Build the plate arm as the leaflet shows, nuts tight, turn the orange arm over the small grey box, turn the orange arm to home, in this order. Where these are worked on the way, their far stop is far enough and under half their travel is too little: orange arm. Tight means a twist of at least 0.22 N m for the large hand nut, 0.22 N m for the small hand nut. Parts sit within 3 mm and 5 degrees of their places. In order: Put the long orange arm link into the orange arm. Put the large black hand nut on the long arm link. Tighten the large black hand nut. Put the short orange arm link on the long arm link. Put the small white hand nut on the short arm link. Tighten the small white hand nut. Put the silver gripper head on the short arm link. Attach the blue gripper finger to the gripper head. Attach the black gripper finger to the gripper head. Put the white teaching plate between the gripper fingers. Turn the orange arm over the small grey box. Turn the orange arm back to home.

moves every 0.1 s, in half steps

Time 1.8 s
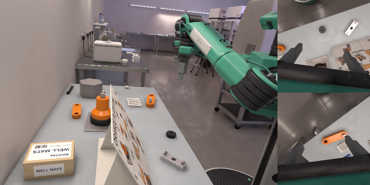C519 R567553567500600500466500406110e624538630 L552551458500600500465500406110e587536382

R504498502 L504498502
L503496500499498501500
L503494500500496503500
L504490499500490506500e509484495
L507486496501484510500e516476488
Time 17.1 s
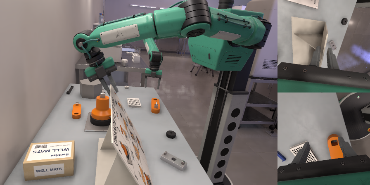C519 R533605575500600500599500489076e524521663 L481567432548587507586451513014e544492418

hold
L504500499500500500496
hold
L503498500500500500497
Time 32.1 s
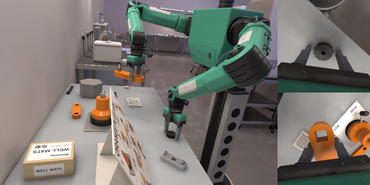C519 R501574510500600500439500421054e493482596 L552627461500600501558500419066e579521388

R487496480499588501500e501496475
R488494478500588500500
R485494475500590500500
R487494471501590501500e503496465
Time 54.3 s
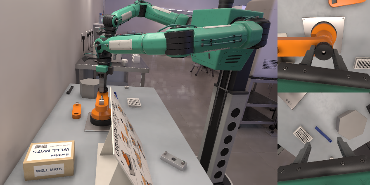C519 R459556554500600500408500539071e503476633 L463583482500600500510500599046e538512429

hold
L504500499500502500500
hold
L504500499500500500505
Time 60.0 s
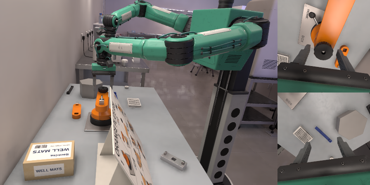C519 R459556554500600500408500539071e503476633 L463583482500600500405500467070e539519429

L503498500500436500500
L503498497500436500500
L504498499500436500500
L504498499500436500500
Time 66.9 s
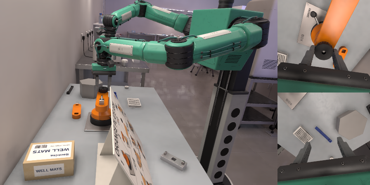C519 R459556553500600500408500539071e503476633 L463583482500600500404500473046e540522430

L504498499500574500500
L504498499500576500500
L503498500500578500500
L503498500500578500500
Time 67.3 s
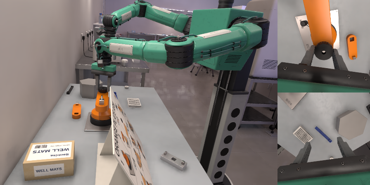C519 R459556554500600500408500539071e503476633 L463583482500600500404500527046e540522430

L503498500500576500500
L501498499500576500500
L503498497500578500500
L503498497500578500500
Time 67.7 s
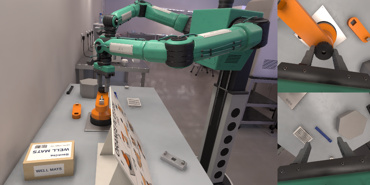C519 R459556554500600500408500539071e503476633 L463584482500600500433500574046e540521429

L501498499500576500500
L501498499500576500500
L501498499500576500500
L504498499500576500500
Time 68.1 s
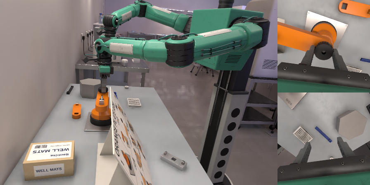C519 R459556554500600500408500539071e503476633 L463584482500600500482500598046e540520429

L504498499500570500500
L504498499500544500500
hold
hold
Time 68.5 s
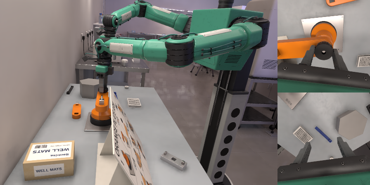C519 R459556554500600500408500539071e503476633 L463584482500600500515500599046e540520429

L504498499500500500524
hold
hold
hold
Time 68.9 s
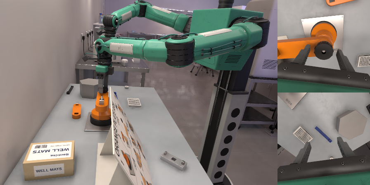C519 R459556554500600500408500539071e503476633 L463584482500600500515500599070e540520429

L501498499
hold
hold
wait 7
L504498499500494500500
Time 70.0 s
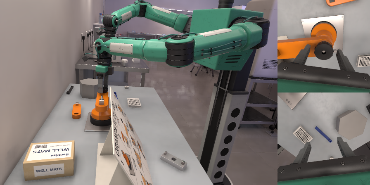C519 R459556554500600500408500539071e503476633 L463584482500600500515500599070e540520429

L503498500500472500500
L503498500500450500500
L501498499500438500500
L501498499501436501500
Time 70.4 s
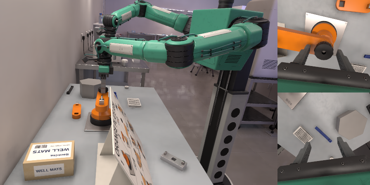C519 R459556554500600500408500539071e503476633 L463584482500600500479500598070e540521429

L501498499501436501500
L503498497500436500500
L504498499500436500500
L503498500500436500500
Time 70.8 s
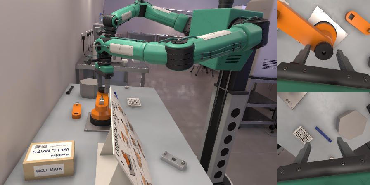C519 R459556554500600500408500539071e503476633 L463584482500600500437500578070e540523429

L504498499500436500500
L503498500500436500500
L503498500500436500500
L504498499500436500500
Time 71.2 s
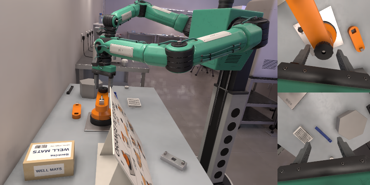C519 R459556554500600500408500539071e503476633 L463584482500600500409500541070e541525430

L503498497500436500500
L503498497500436500500
L501498499500438500500
L503498500500438500500
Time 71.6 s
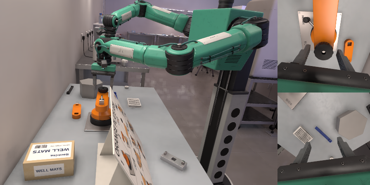C519 R459556554500600500408500539071e503476633 L463583482500600500400500496070e541528431

L503498500500436500500
L504498499500436500500
L503498497500436500500
L503498500500436500500
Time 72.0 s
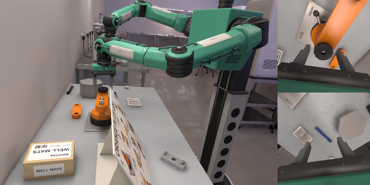C519 R459556554500600500408500539071e503476633 L463584482500600500413500451070e541530431

L503498500500436500500
L503498500500436500500
L504498499500436500500
L503498500500438500500
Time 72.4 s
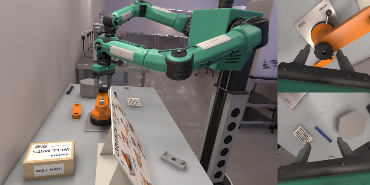C519 R459556554500600500408500539071e503476633 L463583482500600500444500417070e542533433

L501498499500438500500
L503498500500436500500
L504498499500442500500
L503498497500464500500
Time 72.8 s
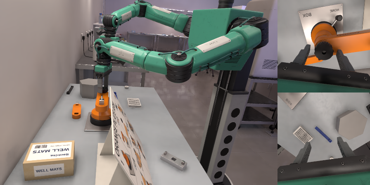C519 R459556554500600500408500539071e503476633 L463583482501600500483500401070e542535434

L503498497
hold
hold
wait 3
L501498499500500500495
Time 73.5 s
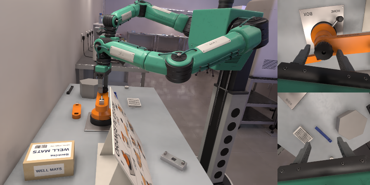C519 R459556554500600500408500539071e503476633 L463584482501600500485500401070e542535434

hold
L503498500500500503495
L504498499
L504498499500500500495
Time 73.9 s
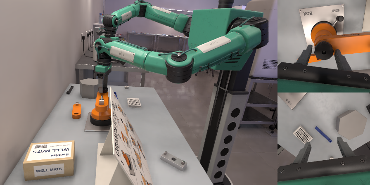C519 R459556554500600500408500539071e503476633 L463584482500600500485500401060e543536434

hold
L503498500500500500495
L503498497
L503498497500500500495
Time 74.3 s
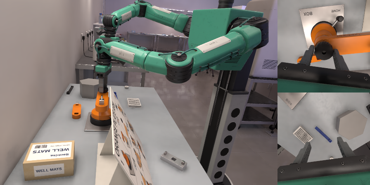C519 R459556554500600500408500539071e503476633 L463584482500600500485500401050e542536434

hold
L504498499500500500495
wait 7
L501498499
hold
hold
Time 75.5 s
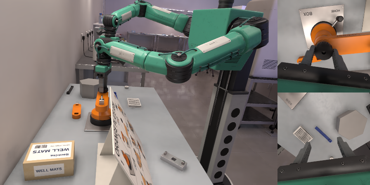C519 R459556554500600500408500539071e503476633 L463584482500600500485500401046e542536434

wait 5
L504498499
hold
hold
hold
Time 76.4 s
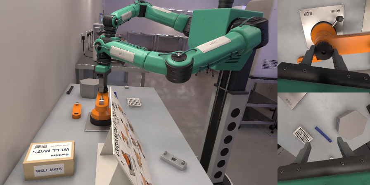C519 R459556554500600500408500539071e503476633 L463584482500600500485500401046e542536434

L504498499500508500500
L504498499500536500500
L501498499500566500500
L501498499500580500500
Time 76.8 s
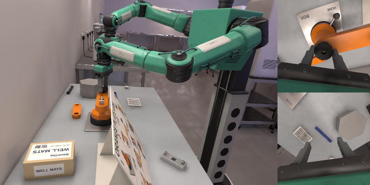C519 R459556554500600500408500539071e503476633 L463584482500600500462500408046e542535434

L501498499500582500500
L501498499500582500500
L503498497500582500500
L503498497500582500500
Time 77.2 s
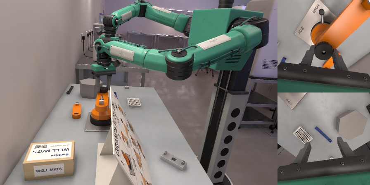C519 R459556554500600499408500539071e503476633 L463584482500600500416500445046e542532433

L503498497500582500500
L503498500500584500500
L503498500500584500500
L503498500500582500500
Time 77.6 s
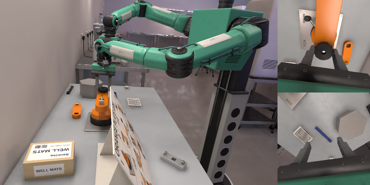C519 R459556554500600500408500539071e503476633 L463584482500600500400500502046e541530432

L503498500500582500500
L503498500500582500500
L503498500500582500500
L503498500500582500500
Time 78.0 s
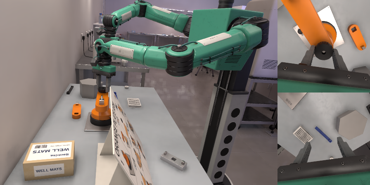C519 R459556553500600500408500539071e503476633 L463584482500600500418500558046e541528431

L503498500500582500500
L503498500500582500500
L503498500500584500500
L503498500500584500500
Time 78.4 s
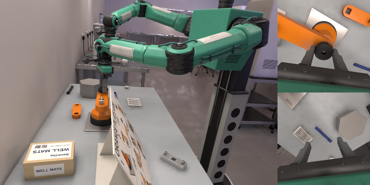C519 R459556553500600500408500539071e503476633 L463584482500600500465500594046e541527430

L504498499500582500500
L504498499500574500500
L504498499500546500500
hold
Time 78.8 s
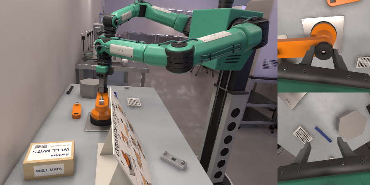C519 R459556554500600500408500539071e503476633 L463584482500600500514500599046e541525430

hold
L504498499500500500524
hold
hold
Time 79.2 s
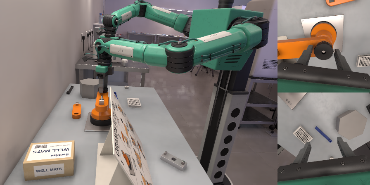C519 R459556554500600500408500539071e503476633 L463584482500600500515500599069e541526430

hold
L501498499
hold
hold
